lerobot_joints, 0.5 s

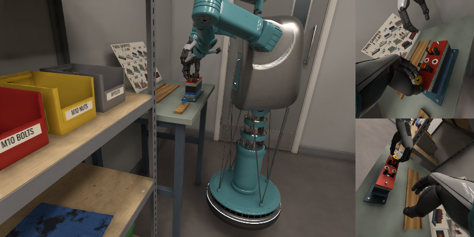R joints 113 62 -102 131 87 -50 16, 411 -151 1016, 0 1 -100, 56 83 1, 52, tips 15 13 125, 24 80 125, 7 80 125. L joints 122 36 -120 140 50 -52 80, 375 61 971, 1 -1 -100, -76 65 -1, 30, tips 16 -23 125, 24 -70 126, 6 -68 125. Torso joints 288. Base. Camera 297 1230 1210, 11 -92 -37, -99 -13 3
{"right_j1.pos": 113.3, "right_j2.pos": 62.2, "right_j3.pos": -102.0, "right_j4.pos": 130.8, "right_j5.pos": 87.0, "right_j6.pos": -50.0, "right_j7.pos": 15.7, "right_grip.pos": 54, "right_thumb_x.pos": 15.2, "right_thumb_y.pos": 13.3, "right_thumb_z.pos": 124.5, "right_index_x.pos": 23.6, "right_index_y.pos": 80.4, "right_index_z.pos": 125.2, "right_middle_x.pos": 6.6, "right_middle_y.pos": 80.2, "right_middle_z.pos": 125.4, "left_j1.pos": 121.9, "left_j2.pos": 36.1, "left_j3.pos": -119.6, "left_j4.pos": 139.8, "left_j5.pos": 50.2, "left_j6.pos": -51.7, "left_j7.pos": 80.2, "left_grip.pos": 31, "left_thumb_x.pos": 16.0, "left_thumb_y.pos": -23.5, "left_thumb_z.pos": 124.9, "left_index_x.pos": 24.3, "left_index_y.pos": -69.6, "left_index_z.pos": 125.8, "left_middle_x.pos": 5.7, "left_middle_y.pos": -67.5, "left_middle_z.pos": 125.0, "t1.pos": 288.0, "forward.pos": 0.0, "left.pos": 0.0, "turn_left.pos": 0.0}

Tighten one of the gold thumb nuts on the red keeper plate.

{"right_j1.pos": 113.7, "right_j2.pos": 62.3, "right_j3.pos": -101.8, "right_j4.pos": 130.9, "right_j5.pos": 87.4, "right_j6.pos": -50.3, "right_j7.pos": 15.6, "right_grip.pos": 55, "right_thumb_x.pos": 15.0, "right_thumb_y.pos": 12.9, "right_thumb_z.pos": 124.5, "right_index_x.pos": 23.6, "right_index_y.pos": 80.6, "right_index_z.pos": 125.2, "right_middle_x.pos": 6.7, "right_middle_y.pos": 80.8, "right_middle_z.pos": 125.4, "left_j1.pos": 120.4, "left_j2.pos": 30.4, "left_j3.pos": -115.7, "left_j4.pos": 141.6, "left_j5.pos": 50.9, "left_j6.pos": -67.7, "left_j7.pos": 100.1, "left_grip.pos": 31, "left_thumb_x.pos": 15.0, "left_thumb_y.pos": -24.1, "left_thumb_z.pos": 124.9, "left_index_x.pos": 24.3, "left_index_y.pos": -68.8, "left_index_z.pos": 124.8, "left_middle_x.pos": 6.7, "left_middle_y.pos": -68.7, "left_middle_z.pos": 125.0, "t1.pos": 285.6, "forward.pos": -0.2, "left.pos": 0.0, "turn_left.pos": 0.0}
